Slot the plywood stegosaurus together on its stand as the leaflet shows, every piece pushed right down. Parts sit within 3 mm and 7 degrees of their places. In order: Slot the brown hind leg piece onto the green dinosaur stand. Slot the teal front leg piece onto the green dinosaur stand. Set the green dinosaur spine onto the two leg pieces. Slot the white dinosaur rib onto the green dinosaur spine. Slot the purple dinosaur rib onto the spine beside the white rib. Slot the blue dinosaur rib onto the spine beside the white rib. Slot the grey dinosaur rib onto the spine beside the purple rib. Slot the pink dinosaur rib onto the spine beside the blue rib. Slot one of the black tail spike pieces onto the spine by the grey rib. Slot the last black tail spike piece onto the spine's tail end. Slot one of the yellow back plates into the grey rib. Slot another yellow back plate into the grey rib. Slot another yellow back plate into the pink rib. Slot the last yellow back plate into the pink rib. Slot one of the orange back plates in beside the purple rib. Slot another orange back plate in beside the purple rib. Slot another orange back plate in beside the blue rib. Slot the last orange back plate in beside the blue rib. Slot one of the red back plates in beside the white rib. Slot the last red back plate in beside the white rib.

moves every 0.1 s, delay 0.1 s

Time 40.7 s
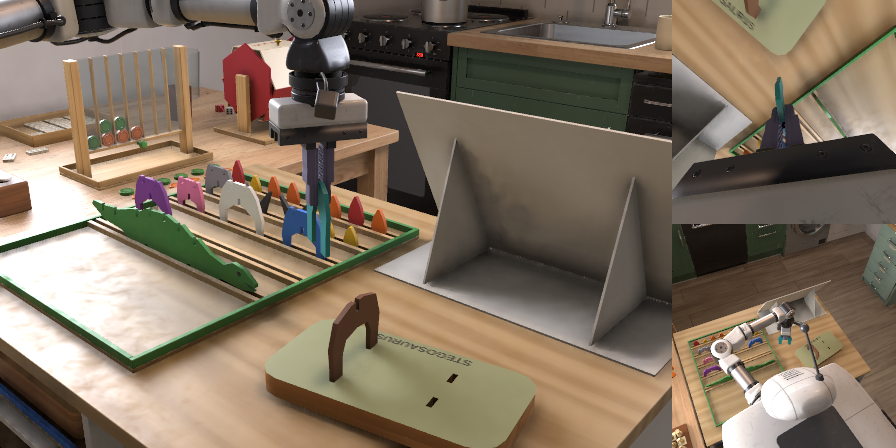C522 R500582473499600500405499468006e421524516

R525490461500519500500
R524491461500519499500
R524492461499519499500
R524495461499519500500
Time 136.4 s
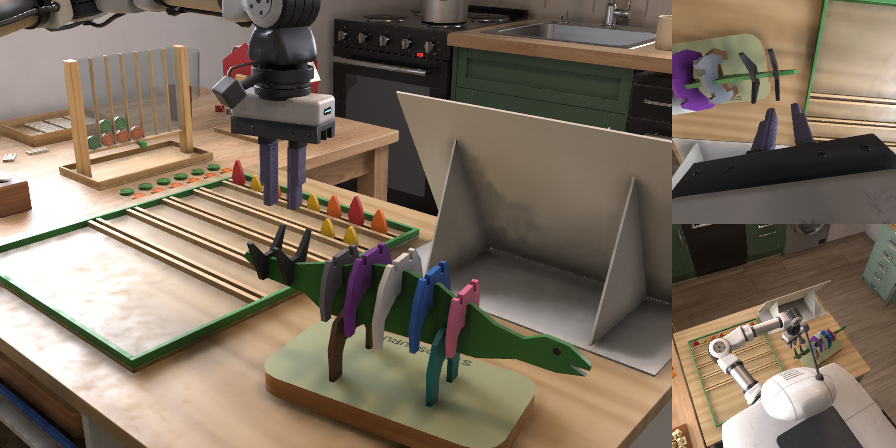C522 R489578462498600494408500539021e417520517

R507501533493482502500
R508503533493482502500
R509504532493482501500
R510505532494482500500
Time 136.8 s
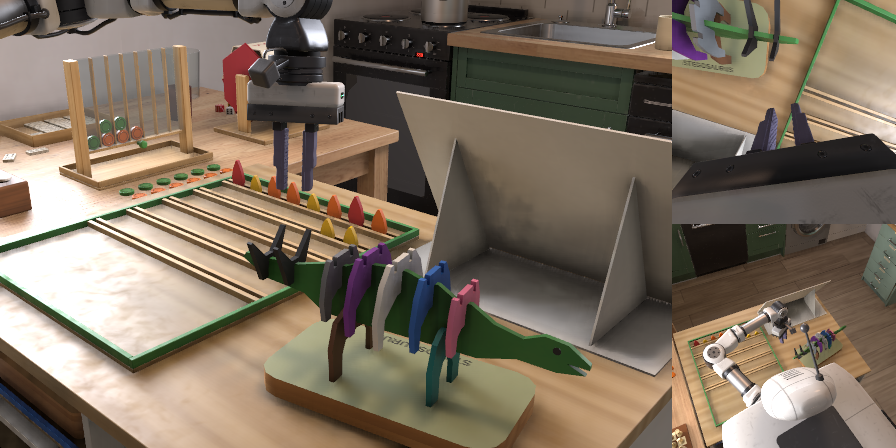C522 R492578476497599483401500514021e410523520

R510506533494482500500
R510508533493482500500
R510510532493482499500
R510510532493481498500
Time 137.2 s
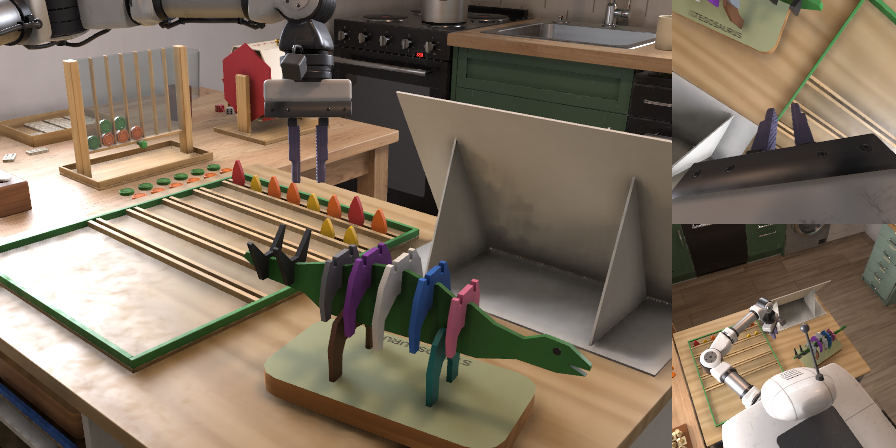C522 R496580489502596474401499489021e406528522

R509510532494482498500
R510511533494482498500
R511513533494482497500
R512514534494482496500
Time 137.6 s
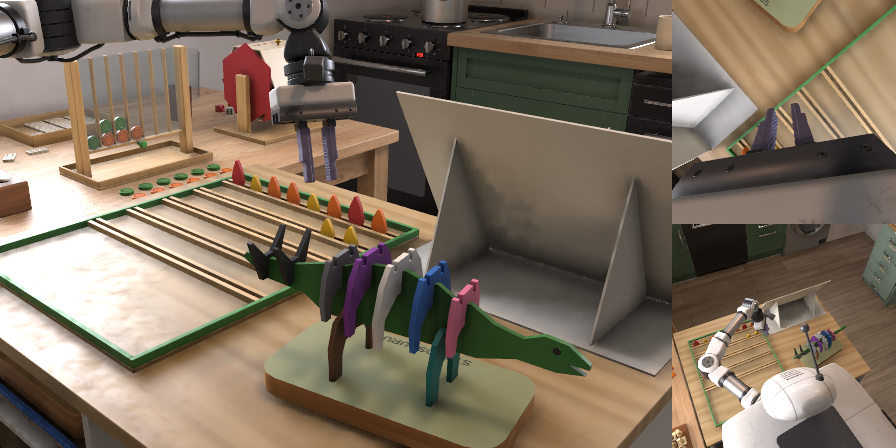C522 R500585503512593467407499463021e402533523

R511515534494482496500
R510518534494482496500
R510522533495482496500
R509526529496484496500
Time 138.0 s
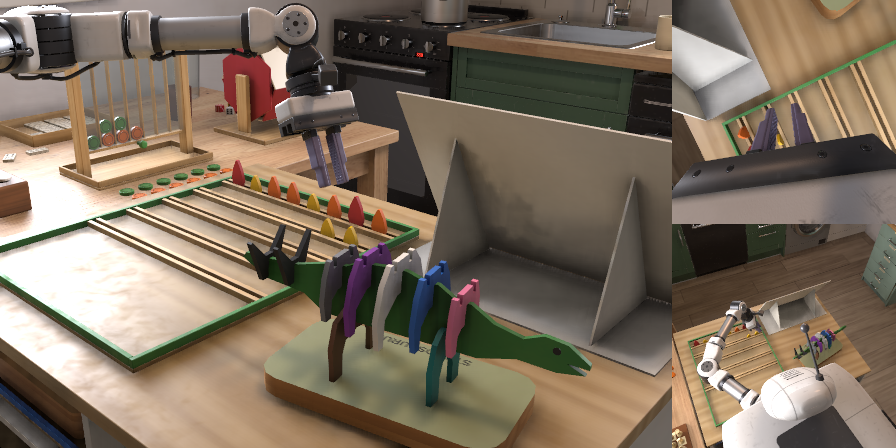C522 R504591517526589463419499441021e400540524

R508528525497487496500
R505526517498491497500
R502522509
R501513502
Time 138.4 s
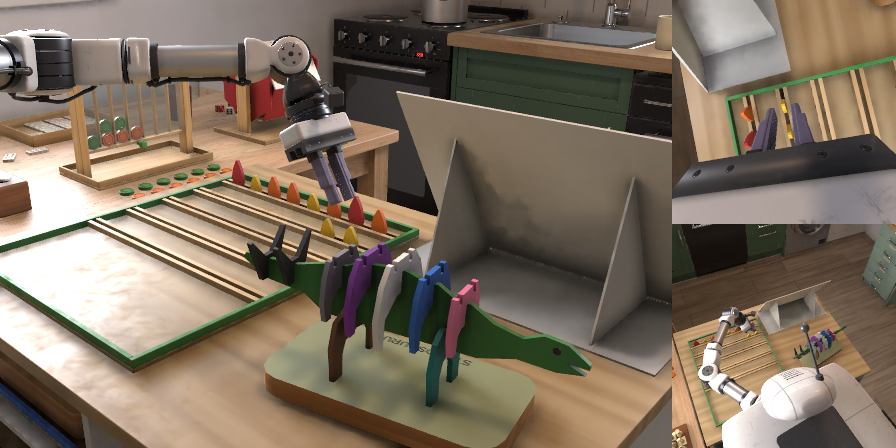C522 R507602527537586465432499427021e399548523

R501507499
hold
hold
hold
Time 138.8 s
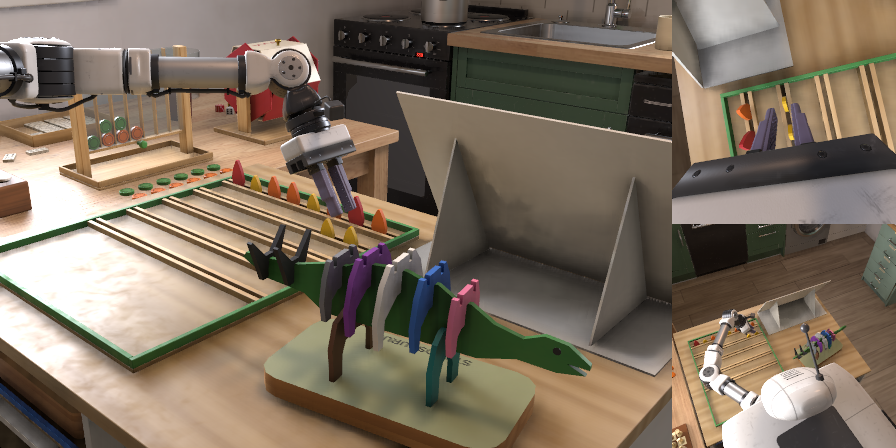C522 R508606527538586465433500426021e399550523

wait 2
R503508497500499500500
R506515494
R508519492
R507517493500499500496
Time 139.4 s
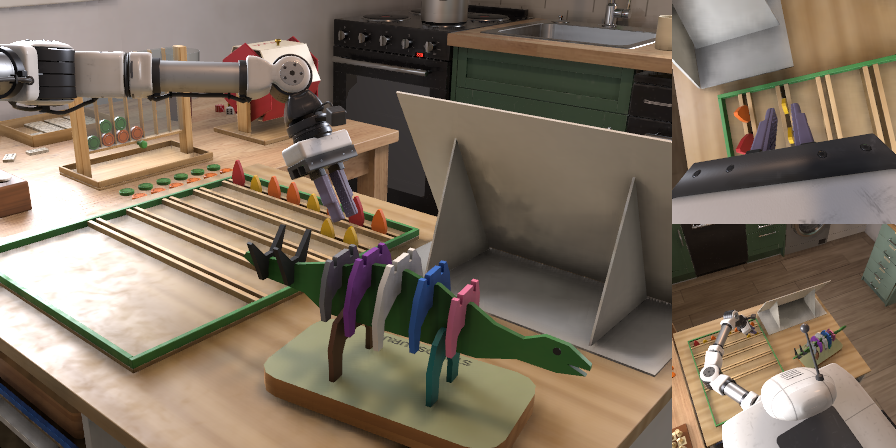C522 R509609526538586465433500426021e400551522

R504511496
R502504499500500500500
R501501500
hold
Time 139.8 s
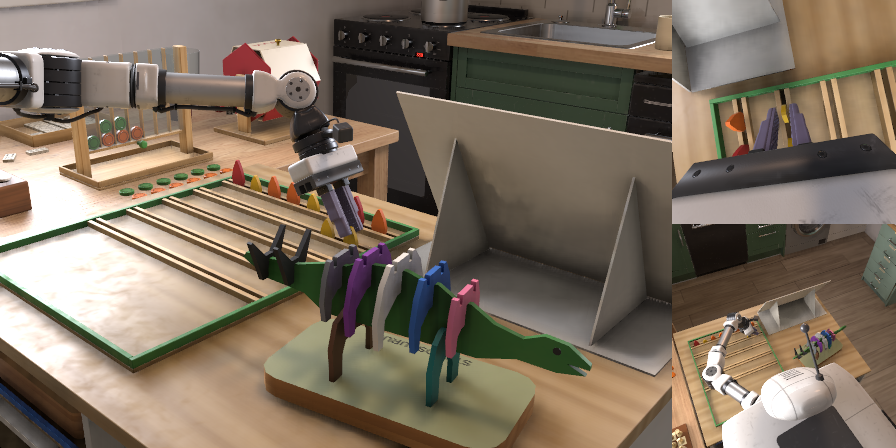C522 R511613524538586466434500425017e401553521

hold
R500500500500500500483
hold
hold
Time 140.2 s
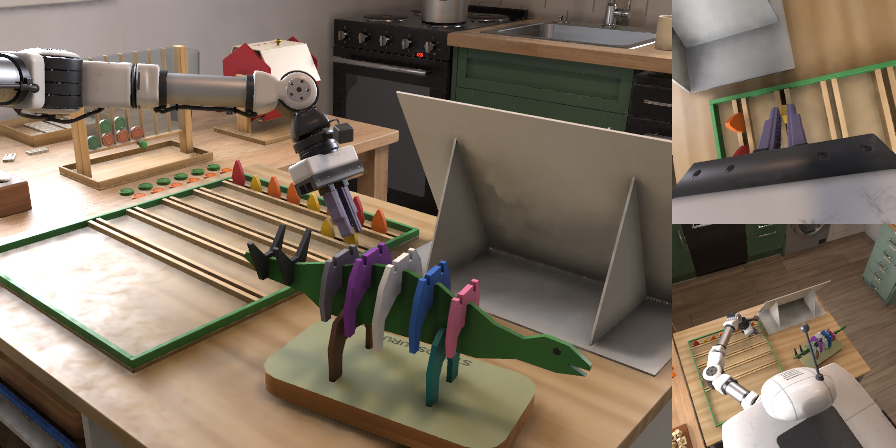C522 R511614524538586465433500425006e402554521

hold
R500494500
R500485500
R500473495
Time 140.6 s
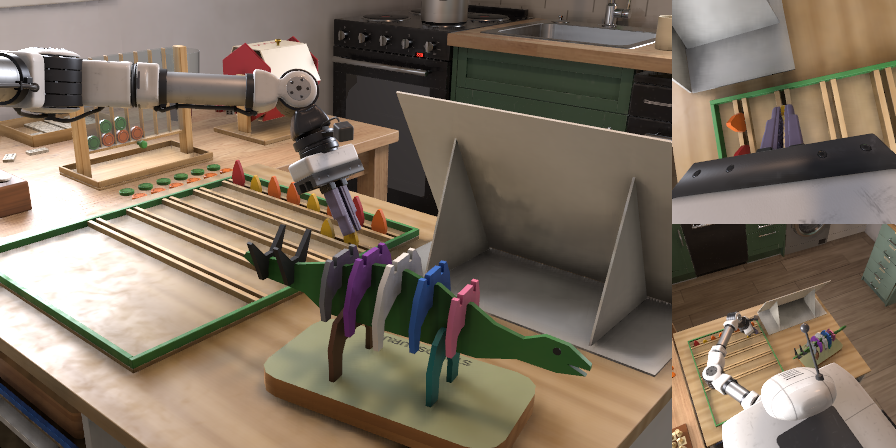C522 R511612524538586465433500425005e402553521

R499462487500499500500
R498456477
R497457469500498500500
R497462460500498500500
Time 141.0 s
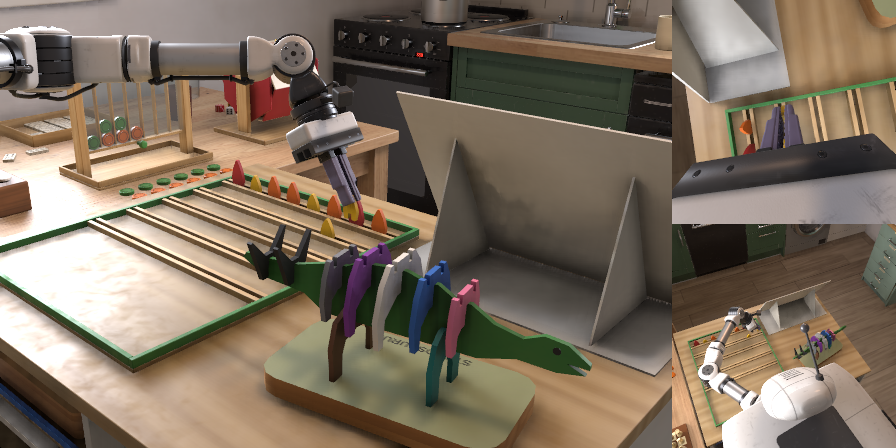C522 R510597518539586466434500425005e399546523

R496468454500498500500
R496472450499498500500
R496476449499497500500
R496479449499497500500
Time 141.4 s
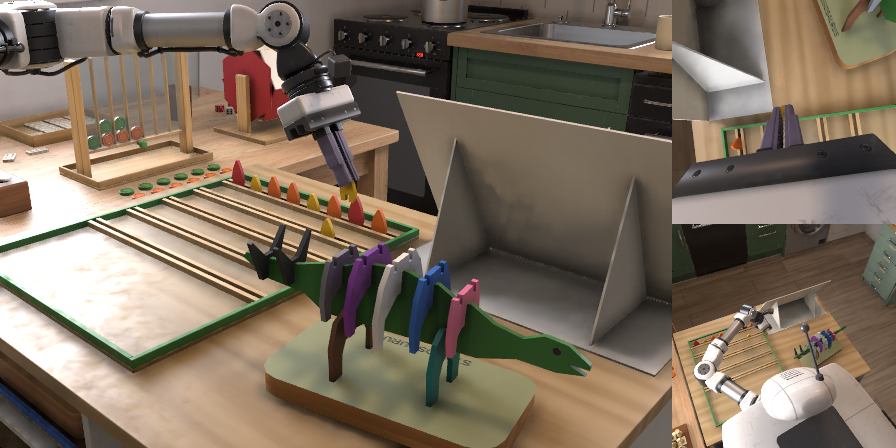C522 R509584499540586468437500422005e396538524

R495480448500497500500
R495481447500497500500
R496483447500497500500e512485497
R496486447499498500500e515487496
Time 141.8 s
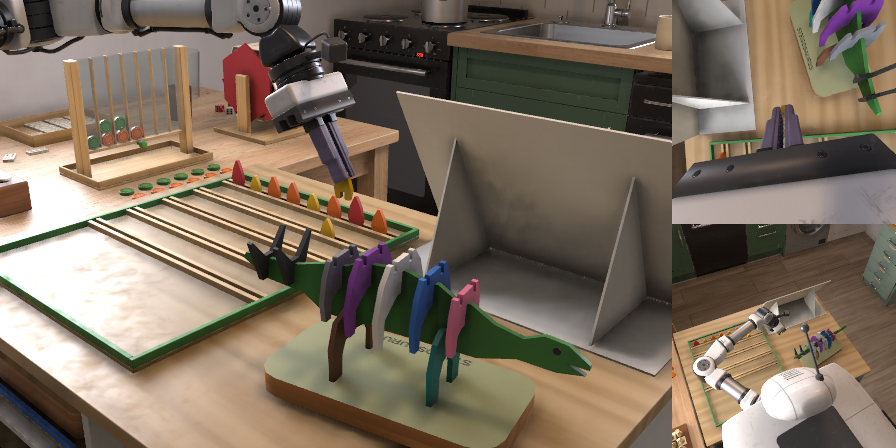C522 R507576477542586470441500419005e397529524

R496489447499498500500
R497491446500497500500
R496493445500497500500
R496496447500497500500
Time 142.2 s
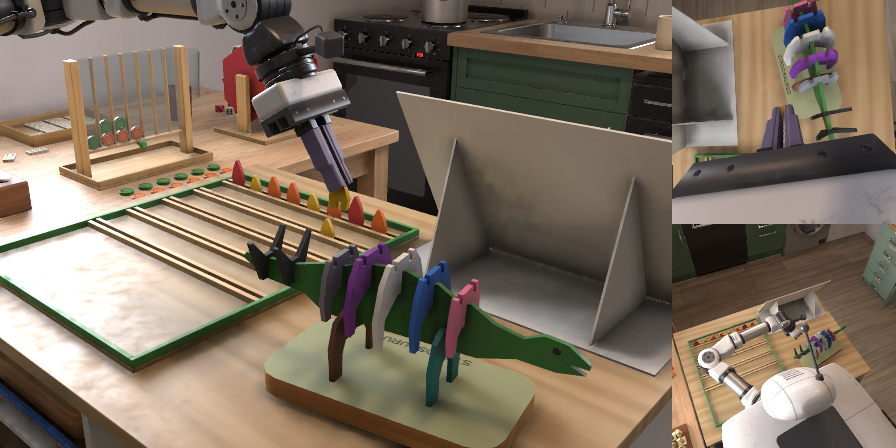C522 R506571455543586472444500417005e404523522

R496500452499497500500
R497504461
R498507472500499500500
R499508484500499500500
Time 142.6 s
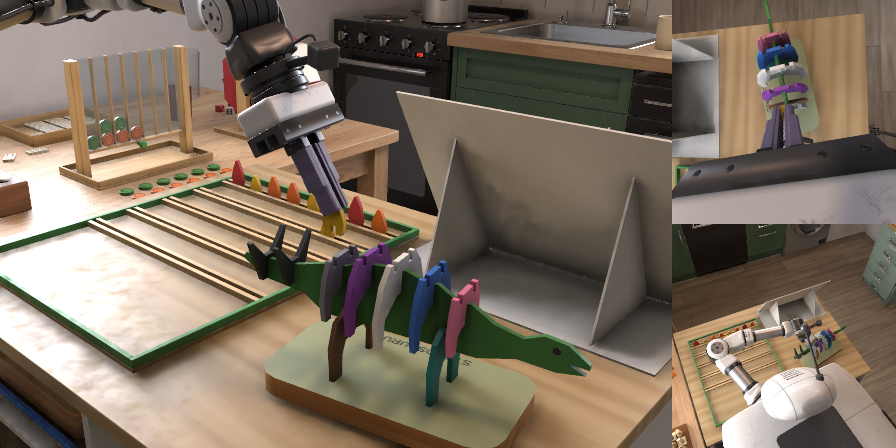C522 R505572437544586473447500415005e415517518

R499507493
R500504498
R501502500
R501501500
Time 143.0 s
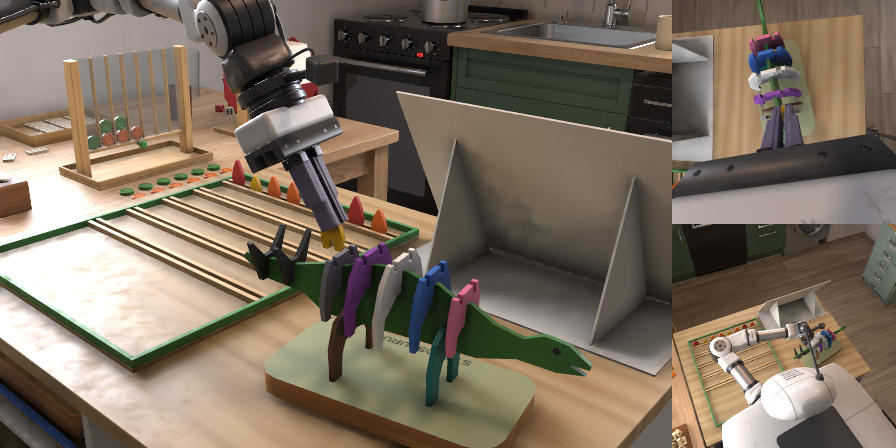C522 R504574434544586473448500415005e418518516

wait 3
R500501499
R500503499
R499505498
R499506499
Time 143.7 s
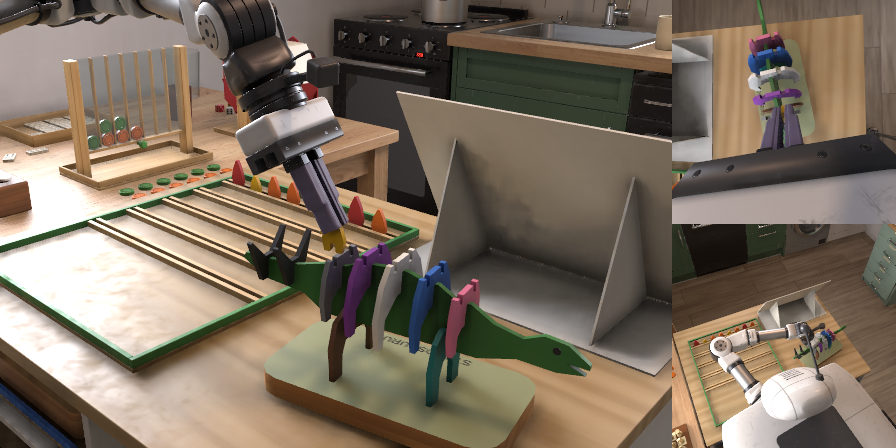C522 R505575434544586473448500415005e418518516

R500505499
R500504500
R500504500
R500505501
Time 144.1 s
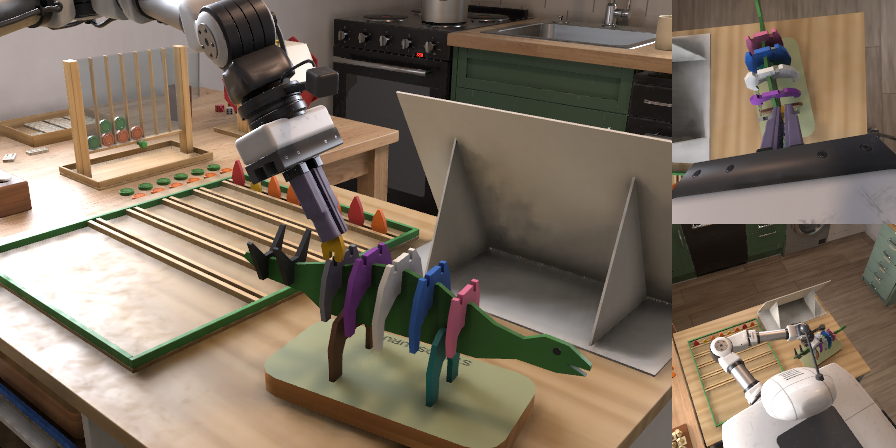C522 R504577433544586473448500415005e419519516

R501505500
R500505500
R500505500
R500505500
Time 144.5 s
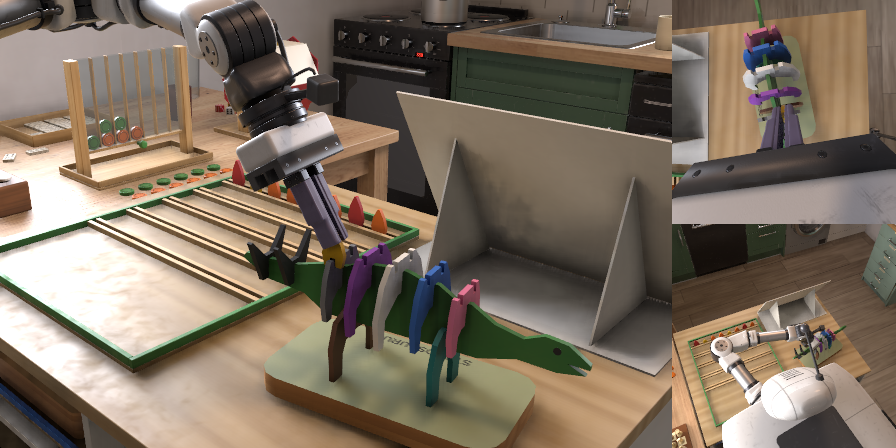C522 R505579433544586473448500415005e419520516

R500504500
R500502500
hold
hold
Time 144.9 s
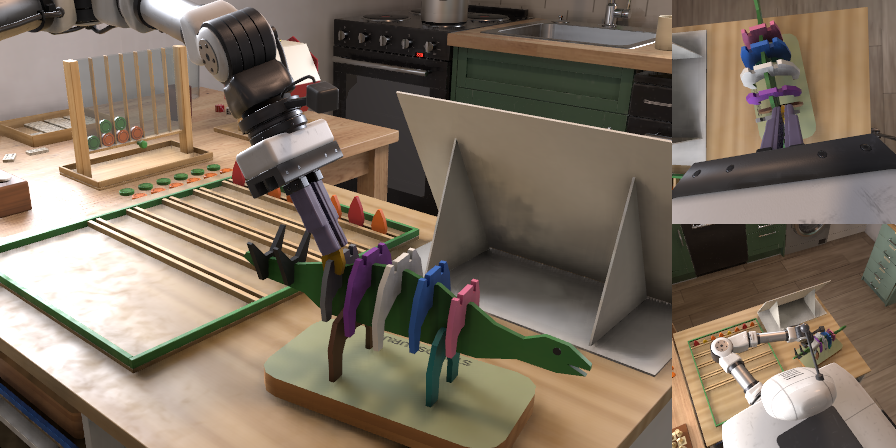C522 R505580433544586473448500415005e419521516

R500502500
R500504500500500500516
R500504500
hold
hold
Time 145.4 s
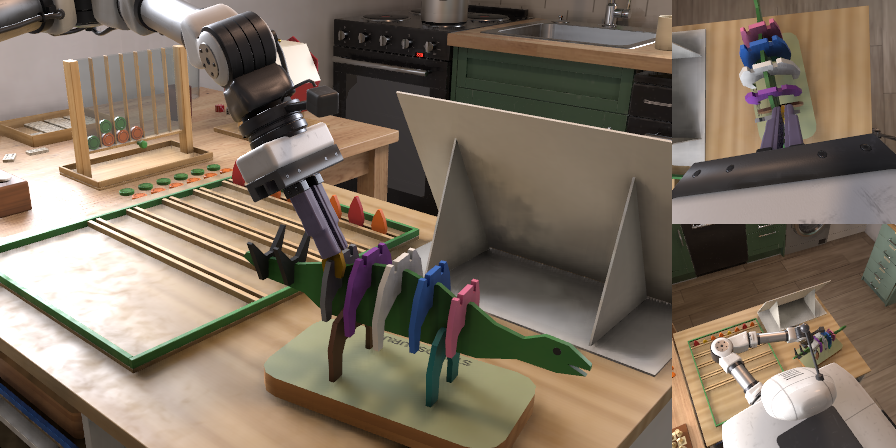C522 R505581433544586473448500415005e419521516

hold
hold
R500498500
R500491500
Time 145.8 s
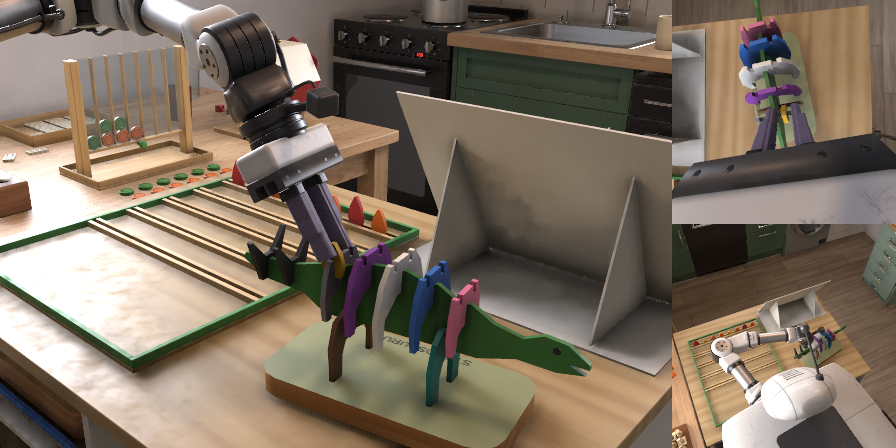C522 R505582433544586473448500415021e419521516

R500484501
R500482507501500501500
R500485516501501502500
R500491530502502503500
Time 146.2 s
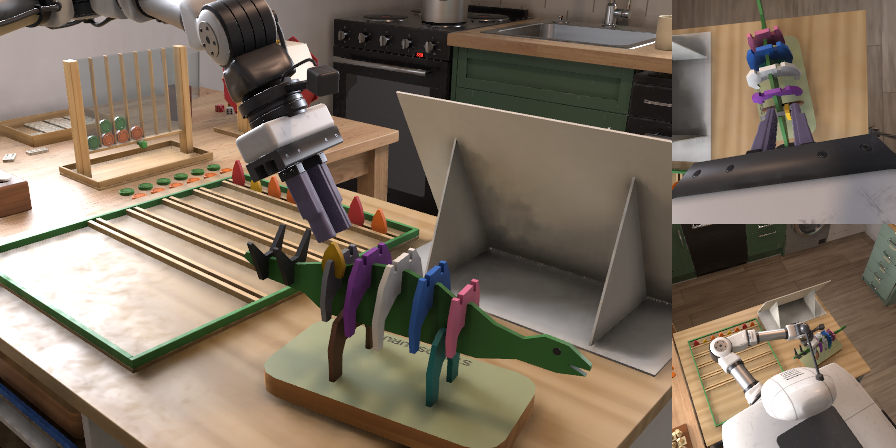C522 R504576435543586473448500415021e418519516

R500496543503502504500
R499500553503502505500
R497503557503503505500
R497506558504503505500
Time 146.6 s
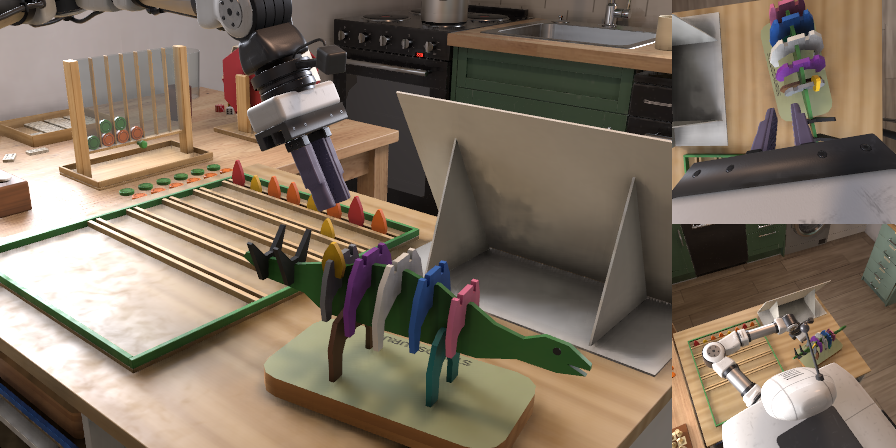C522 R504574453537590475445500416021e410518520

R498507557504503506500
R497509557504503506500
R497510557504503506500
R496512556504503505500
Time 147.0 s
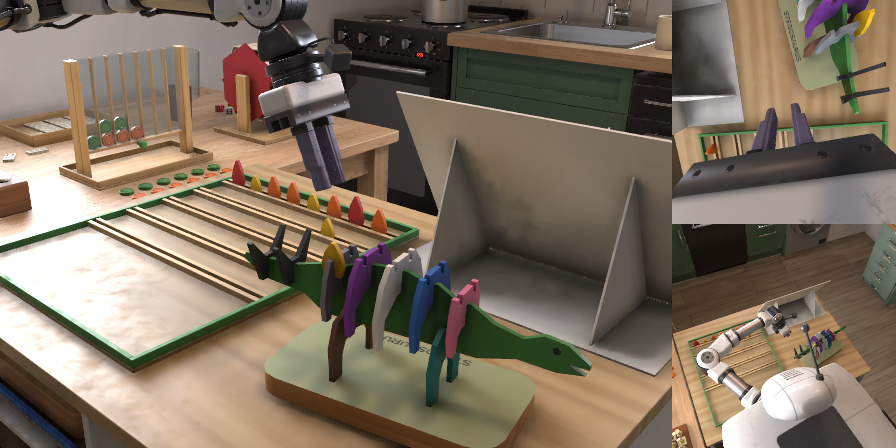C522 R503577477529593478441500419021e402521522

R497513555504502505500
R498515554505502505500
R500517553505503505500
R499519553505503505500
